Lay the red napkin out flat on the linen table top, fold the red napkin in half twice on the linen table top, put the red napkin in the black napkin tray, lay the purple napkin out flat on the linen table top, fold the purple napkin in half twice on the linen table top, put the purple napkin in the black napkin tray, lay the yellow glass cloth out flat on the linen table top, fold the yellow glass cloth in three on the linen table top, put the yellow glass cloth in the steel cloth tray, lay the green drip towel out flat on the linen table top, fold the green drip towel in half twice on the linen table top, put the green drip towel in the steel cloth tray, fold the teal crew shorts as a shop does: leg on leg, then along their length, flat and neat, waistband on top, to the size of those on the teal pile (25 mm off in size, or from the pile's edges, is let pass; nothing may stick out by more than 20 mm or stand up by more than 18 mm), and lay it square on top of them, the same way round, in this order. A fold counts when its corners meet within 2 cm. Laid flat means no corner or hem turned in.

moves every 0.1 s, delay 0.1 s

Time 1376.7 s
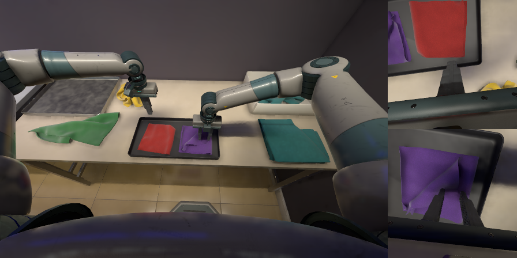C556 R513667349498600500600502496037e591564338 L442640372500600500400500503000e375551324

R501504499
R501502500
hold
hold
hold
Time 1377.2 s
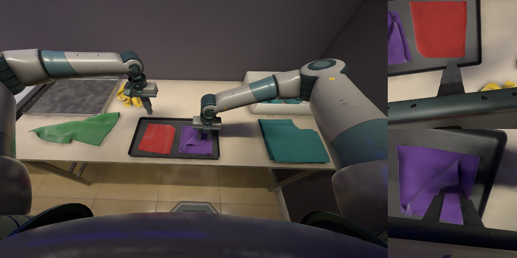C556 R513669349497600500600503496037e591565338 L442640372500600500400500503000e375551324

R501500499
hold
R501501499
hold
R501500499
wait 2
R501500499500499501494
R501499499
hold
R501499499501500500500
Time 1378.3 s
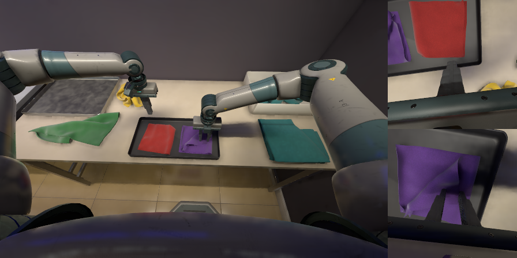C556 R513669349497600500600503497031e591565338 L442640372500600500400500503000e375551324

hold
R501500499500500500496
R501500499500500500500
hold
hold
R501500498500500500496
